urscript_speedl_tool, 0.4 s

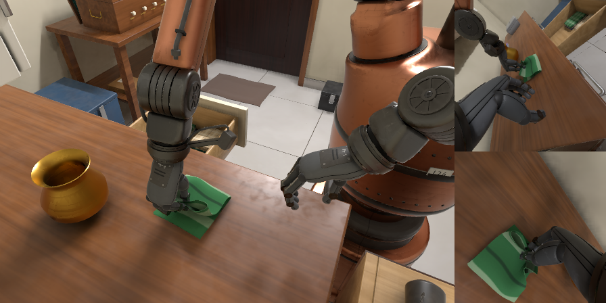R -81 426 332, 20 92 33, -47 39 -79, 0, tips 13 33 105, 18 43 106, 3 44 107, -10 38 102. L 131 366 299, 0 100 1, 99 0 -17, 36, tips 12 -15 104, 17 -64 105, 3 -64 105, -11 -64 102. Camera 1319, 0 67 74, 100 1 0

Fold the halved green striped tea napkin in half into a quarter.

speedl(in_tool([-0.007, 0.025, 0.002, 0.35, 0.03, 0.05]), a=5) # right
rq_move(254) # right
set_thumb([-0.001, 0.000, 0.002]) # right
set_index([0.000, 0.000, 0.000]) # right
set_middle([0.000, 0.000, 0.000]) # right
set_ring([0.000, 0.000, 0.000]) # right
speedl(in_tool([0.000, 0.000, 0.000, 0.00, 0.00, 0.00]), a=5) # left
rq_move(139) # left
set_thumb([0.000, 0.000, 0.000]) # left
set_index([0.000, 0.000, 0.000]) # left
set_middle([0.000, 0.000, 0.000]) # left
set_ring([0.000, 0.000, 0.000]) # left
